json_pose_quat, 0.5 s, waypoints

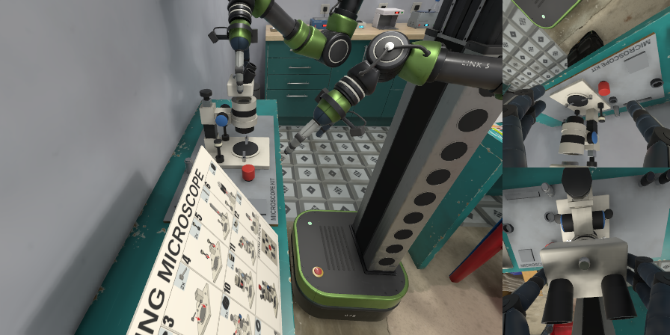R 469 -5 1048, 1 0 -100, 1 -100 0, 93, tips 0 -56 145, 12 55 147, -12 55 147. L 297 168 960, 38 -31 -87, 64 77 0, 110, tips 0 64 145, 12 -63 147, -12 -63 147. Base. Camera 394 696 1279, 6 -78 -62, -100 -6 -2
{"right": {"position": [0.469, -0.005, 1.048], "rotation": [0.001, -1.000, -0.006, -0.004], "gripper": 0.093, "thumb": [0.000, -0.056, 0.145], "index": [0.012, 0.055, 0.147], "middle": [-0.012, 0.055, 0.147]}, "left": {"position": [0.297, 0.168, 0.960], "rotation": [0.241, 0.327, 0.910, -0.086], "gripper": 0.110, "thumb": [0.000, 0.064, 0.145], "index": [0.012, -0.063, 0.147], "middle": [-0.012, -0.063, 0.147]}, "base": [0.000, 0.000, 0.000]}

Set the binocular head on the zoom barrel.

{"right": {"position": [0.465, -0.003, 1.040], "rotation": [0.004, -1.000, -0.005, 0.002], "gripper": 0.078, "thumb": [0.000, -0.016, 0.140], "index": [0.012, 0.022, 0.145], "middle": [-0.012, 0.024, 0.145]}, "left": {"position": [0.296, 0.168, 0.960], "thumb": [0.000, 0.065, 0.145]}}
